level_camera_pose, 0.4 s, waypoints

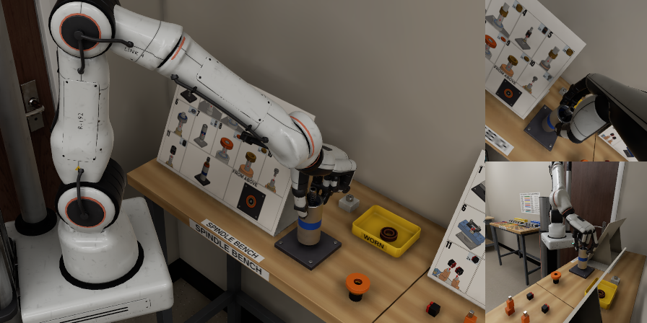R 157 942 1130, 0 100 4, 59 -3 81, 43, tips 21 31 177, 34 96 178, 9 95 178, -15 61 79, -31 60 73. Base. Camera 1078, 0 60 80, 100 -1 0
R539736532500600504559497581043t500500500i500500500m500500500r500500500l500500500 B500500500

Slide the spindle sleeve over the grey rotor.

R539738532501600503558497581028t501519496i499490498m500491497r500501500l501499501
